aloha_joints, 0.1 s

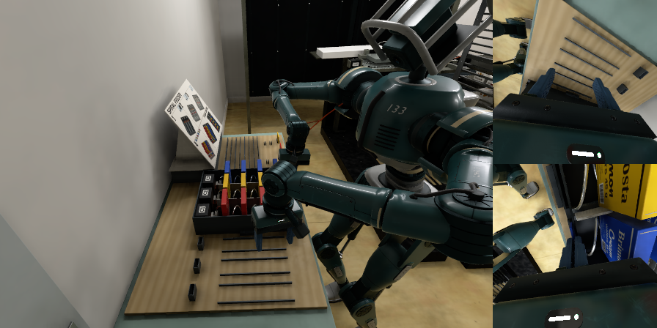R joints 80 49 -99 134 -109 83 9, 314 -158 69, 6 -1 -100, 98 -21 6, 3. L joints 99 42 -102 95 -83 79 144, 497 186 148, 3 -6 -100, 100 4 3, 72. Torso joints 424. Base. Camera 640 605 678, -16 -82 -55, -97 22 -5
[1.720, 0.729, -1.787, 1.656, -1.455, 1.384, 2.516, 0.66, 1.401, 0.864, -1.727, 2.344, -1.911, 1.449, 0.155, 0.03, 0.424, 0.000, 0.000, 0.000]

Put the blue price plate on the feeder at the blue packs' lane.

[1.720, 0.730, -1.787, 1.656, -1.455, 1.384, 2.515, 0.65, 1.390, 0.860, -1.735, 2.340, -1.929, 1.443, 0.160, 0.00, 0.424, 0.000, 0.000, 0.000]
